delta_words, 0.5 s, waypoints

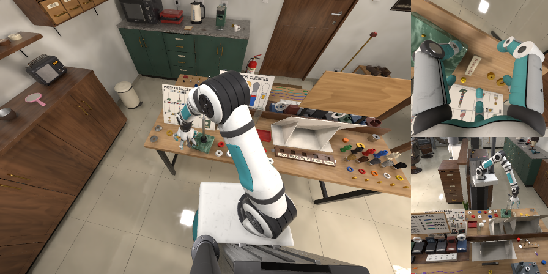R -127 787 484, -9 99 7, -78 -12 62, 109, tips 0 -63 147, 60 -19 146, 37 51 147, -37 50 146, -59 -19 147. Base. Camera 888, 0 84 54, 100 0 0

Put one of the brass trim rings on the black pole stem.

R right 4 down 13 away 106 tipnear 5 cw 17 tipright 4 open 1t500500500i499500500m499501500r500500500l501500500
